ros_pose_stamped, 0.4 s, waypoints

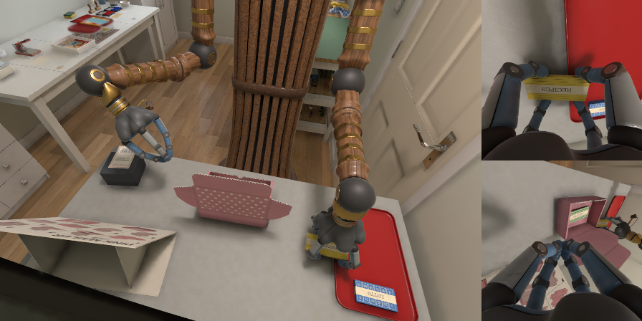R 496 -276 189, 13 62 -77, 61 56 55, 0, tips 0 -9 180, 8 1 179, -2 9 180, -10 -1 179. L 617 294 34, 1 12 -99, -63 77 9, 80, tips 0 49 179, 50 1 178, -1 -50 178, -52 -1 178. Base. Camera 948 48 751, -65 -11 -75, -20 98 3
right_pose: {position: {x: 0.4959, y: -0.2756, z: 0.1893}, orientation: {x: -0.329, y: -0.883, z: -0.332, w: 0.050}}
right_gripper: {position: 0.0000}
right_thumb: {thumb_x: 0.0000, thumb_y: -0.0086, thumb_z: 0.1802}
right_index: {index_x: 0.0080, index_y: 0.0012, index_z: 0.1794}
right_middle: {middle_x: -0.0021, middle_y: 0.0090, middle_z: 0.1800}
right_ring: {ring_x: -0.0103, ring_y: -0.0010, ring_z: 0.1786}
left_pose: {position: {x: 0.6166, y: 0.2941, z: 0.0338}, orientation: {x: -0.336, y: 0.940, z: 0.055, w: 0.027}}
left_gripper: {position: 0.0797}
left_thumb: {thumb_x: 0.0000, thumb_y: 0.0493, thumb_z: 0.1787}
left_index: {index_x: 0.0505, index_y: 0.0010, index_z: 0.1784}
left_middle: {middle_x: -0.0014, middle_y: -0.0501, middle_z: 0.1783}
left_ring: {ring_x: -0.0518, ring_y: -0.0013, ring_z: 0.1785}
base: {forward: 0.0000, left: 0.0000, turn_left: 0.000}

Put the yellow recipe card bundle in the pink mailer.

right_pose: {position: {x: 0.4957, y: -0.2757, z: 0.1893}, orientation: {x: -0.329, y: -0.883, z: -0.332, w: 0.049}}
right_thumb: {thumb_x: 0.0000, thumb_y: 0.0241, thumb_z: 0.1557}
right_index: {index_x: -0.0345, index_y: -0.0001, index_z: 0.1437}
right_middle: {middle_x: 0.0000, middle_y: -0.0349, middle_z: 0.1435}
right_ring: {ring_x: 0.0304, ring_y: -0.0003, ring_z: 0.1445}
left_pose: {position: {x: 0.6048, y: 0.2874, z: 0.0857}, orientation: {x: -0.355, y: 0.935, z: 0.008, w: 0.002}}
left_gripper: {position: 0.0648}
left_thumb: {thumb_x: 0.0000, thumb_y: 0.0410, thumb_z: 0.1764}
left_index: {index_x: 0.0405, index_y: -0.0039, index_z: 0.1754}
left_middle: {middle_x: 0.0036, middle_y: -0.0401, middle_z: 0.1753}
left_ring: {ring_x: -0.0408, ring_y: 0.0057, ring_z: 0.1755}
base: {forward: -0.0001, left: -0.0001, turn_left: 0.000}
